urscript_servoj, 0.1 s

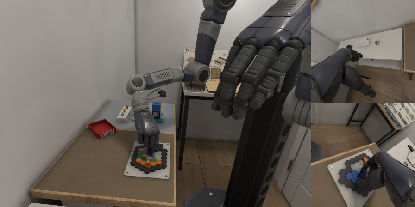R joints 20 14 -19 69 42 -82 -91, 428 -131 30, -1 0 -100, 11 99 0, 11, tips 15 28 125, 15 65 126, 6 44 72, -10 41 64, -22 39 56. L joints 4 31 -3 120 2 -114 0, 462 203 348, 0 0 -100, -100 0 0, 96, tips 15 12 123, 21 -106 124, 4 -106 125, -13 -107 122, -28 -104 102. Torso joints 751. Base. Camera 718 345 443, -50 -77 -39, -85 53 3
servoj([0.3496, 0.2461, -0.3301, 1.2097, 0.7309, -1.4271, -1.5874]) # right
rq_move(226) # right
set_thumb([0.015, 0.028, 0.125]) # right
set_index([0.015, 0.065, 0.126]) # right
set_middle([0.006, 0.044, 0.072]) # right
set_ring([-0.010, 0.041, 0.064]) # right
set_little([-0.022, 0.039, 0.056]) # right
servoj([0.0689, 0.5417, -0.0471, 2.0923, 0.0399, -1.9869, 0.0081]) # left
rq_move(0) # left
set_thumb([0.015, 0.012, 0.123]) # left
set_index([0.021, -0.106, 0.124]) # left
set_middle([0.004, -0.106, 0.125]) # left
set_ring([-0.013, -0.107, 0.122]) # left
set_little([-0.028, -0.104, 0.102]) # left
set_torso([0.751])
set_base([0.000, 0.000, 0.0000])

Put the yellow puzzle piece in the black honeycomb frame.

rq_move(225) # right
set_index([0.016, 0.065, 0.125]) # right
set_middle([0.007, 0.044, 0.073]) # right
set_ring([-0.010, 0.040, 0.066]) # right
set_little([-0.022, 0.039, 0.059]) # right
set_base([0.000, 0.000, -0.0001])
